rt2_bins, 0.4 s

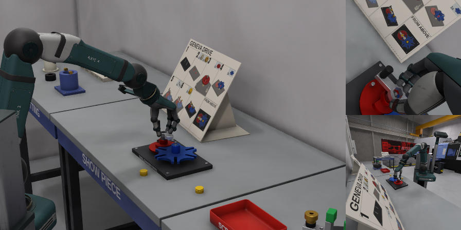R 477 -325 84, -1 -1 -100, 78 -63 0, 22, tips 15 28 124, 24 66 125, 6 63 125. Base. Camera -1175 -790 762, 91 24 -34, 25 -97 -1

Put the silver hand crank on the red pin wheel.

0 128 129 124 128 128 129 236 128 128 128 128 128 128 128 128 128 128 128 128
